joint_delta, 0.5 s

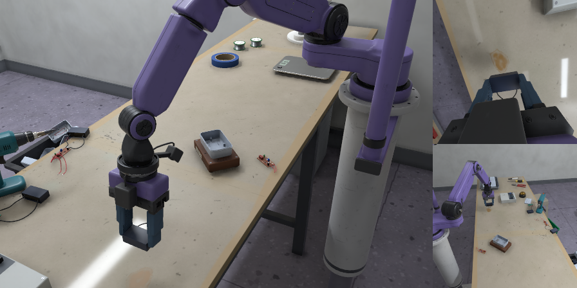R joints -3 -64 62 79 7 32 -28, 313 466 93, 0 16 -99, 100 0 0, 54. Camera -83 890 634, 41 -74 -53, -88 -47 -2

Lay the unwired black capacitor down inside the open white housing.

R616442398678446484622486
